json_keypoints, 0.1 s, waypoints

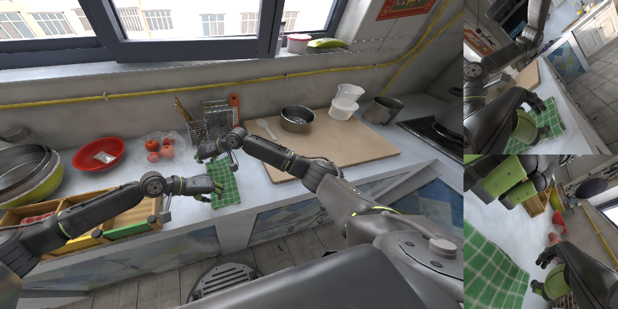R 568 -28 55, 41 6 -91, 9 99 11, 30, tips 15 25 124, 23 69 125, 6 69 125, -10 41 66, -22 39 60. L 375 -24 58, 0 -33 -95, -3 95 -33, 29, tips 15 -25 124, 24 -68 125, 6 -69 125, -10 -40 66, -22 -39 60. Base. Head -15 48. Camera 100 -20 600, 64 -17 -74, -26 -97 0
{"right": {"points": [518.8, -35.0, 164.7, 565.8, -52.3, 52.9, 570.1, -3.2, 58.1], "thumb": [15.1, 24.6, 124.0], "index": [23.4, 69.2, 125.0], "middle": [6.5, 69.2, 124.9], "ring": [-9.7, 40.7, 65.7], "little": [-21.5, 39.2, 59.6]}, "left": {"points": [375.3, 15.0, 171.4, 374.5, -1.0, 50.0, 376.1, -47.0, 65.9], "thumb": [14.7, -25.1, 124.5], "index": [23.7, -68.5, 125.5], "middle": [6.4, -69.2, 125.5], "ring": [-10.0, -39.9, 65.8], "little": [-21.5, -39.3, 59.6]}, "base": [0.0, 0.0, 0.000], "head": [-0.262, 0.837]}

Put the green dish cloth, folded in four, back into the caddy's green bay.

{"right": {"points": [521.6, -44.9, 169.1, 563.5, -61.7, 55.2, 570.8, -13.0, 61.5], "thumb": [14.7, 24.0, 123.7], "index": [23.3, 69.2, 124.9], "middle": [6.7, 69.7, 125.1], "ring": [-9.7, 40.9, 65.1], "little": [-21.3, 39.2, 60.1]}, "left": {"points": [379.2, 18.8, 174.8, 376.1, 1.9, 53.5, 380.9, -44.2, 69.8], "thumb": [14.8, -24.6, 124.1], "index": [23.9, -68.9, 125.6], "middle": [6.2, -68.9, 125.4], "ring": [-10.0, -40.2, 65.0], "little": [-20.9, -39.3, 58.1]}, "base": [0.3, -0.5, 0.000], "head": [-0.281, 0.832]}
